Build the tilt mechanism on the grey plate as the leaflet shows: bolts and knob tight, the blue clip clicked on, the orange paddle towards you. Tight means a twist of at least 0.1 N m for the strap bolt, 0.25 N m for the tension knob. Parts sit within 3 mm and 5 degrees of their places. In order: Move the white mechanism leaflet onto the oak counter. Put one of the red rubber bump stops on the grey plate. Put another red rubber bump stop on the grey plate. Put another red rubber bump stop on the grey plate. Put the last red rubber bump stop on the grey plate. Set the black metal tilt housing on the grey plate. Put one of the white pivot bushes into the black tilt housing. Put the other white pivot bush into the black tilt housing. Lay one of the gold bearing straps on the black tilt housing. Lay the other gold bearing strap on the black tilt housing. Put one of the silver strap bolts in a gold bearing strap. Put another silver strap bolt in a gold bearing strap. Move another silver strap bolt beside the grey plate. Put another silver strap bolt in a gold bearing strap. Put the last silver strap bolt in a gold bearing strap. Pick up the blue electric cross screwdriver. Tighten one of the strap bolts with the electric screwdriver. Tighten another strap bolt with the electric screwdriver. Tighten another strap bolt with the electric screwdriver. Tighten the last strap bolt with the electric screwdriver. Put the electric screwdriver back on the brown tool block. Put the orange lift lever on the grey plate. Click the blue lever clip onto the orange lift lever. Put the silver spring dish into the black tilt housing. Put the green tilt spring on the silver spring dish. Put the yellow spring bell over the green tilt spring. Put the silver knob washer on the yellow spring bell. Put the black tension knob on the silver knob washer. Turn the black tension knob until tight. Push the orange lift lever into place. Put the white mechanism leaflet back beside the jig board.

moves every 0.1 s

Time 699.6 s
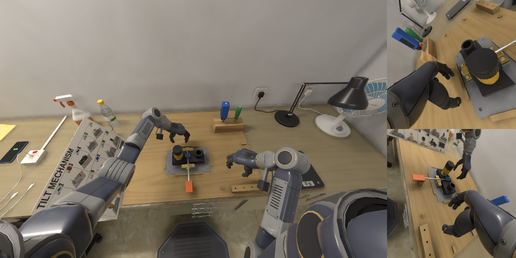C550 R548643314500600500424500565050t515514625i524579625m506580626r490540566l479539560e550634239 L481668369500600500401500484058t515490624i524416626m506416625r490460566l479461559e439609294 E496550

L487484492503502496500
L475469485506505493500e475514481
R499499498500500500500 L468463482507506491500
L469463482506506491500
L470464483506506491500
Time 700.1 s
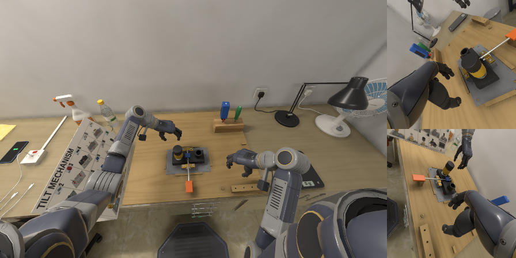C550 R549643314500600500424500565050t515514625i524579625m506580626r490540566l479539560e550634240 L470653363512599509401513492058t515490624i524416626m506416625r490460566l479461559e430615285 E496550

L472466484506506492500
L482478490504504495500
hold
hold
hold
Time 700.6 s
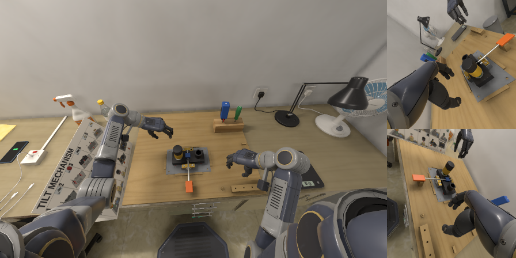C550 R548644314500600500424500565050t515514625i524579625m506580626r490540566l479539560e550634240 L462644360520597515402521499058t515490624i524416626m506416625r490460566l479461559e426617282 E496550

hold
hold
R500497499 L500497498
R500491499e500492502 L500491498e499491501
R500483499e500483501 L500483499e499481501
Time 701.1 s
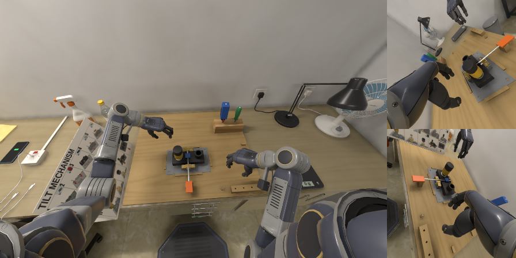C550 R548643314500600500424500565050t515514625i524579625m506580626r490540566l479539560e550635240 L462644359520597514402521499058t515490624i524416626m506416625r490460566l479461559e426618282 E496550

R501477499e501478502 L500476500e500476502
R500473498e502479504 L500473499e500476503
R500475499e502479504 L500475499e500477502
R500478499e501479502 L500478499e500478502
R500480499e501480501 L500479499e500478501
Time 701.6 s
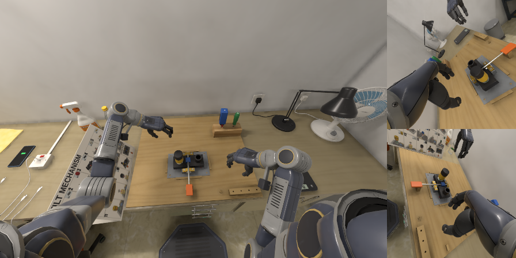C550 R548642314500600500424500565050t515514625i524579625m506580626r490540566l479539560e550635241 L462643360520597514402521499058t515490624i524416626m506416625r490460566l479461559e425617282 E496550

R500482499e500480499 L501481498e500479501
R500488499e498481497 L501487498e501482500
L500495499
hold
hold
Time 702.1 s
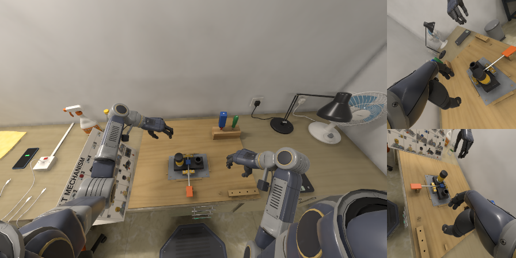C550 R548644314500600500424500565050t515514625i524579625m506580626r490540566l479539560e549634240 L462644360520597514402521499058t515490624i524416626m506416625r490460566l479461559e426617282 E496550

hold
hold
B500502502
B501512509
B502526520
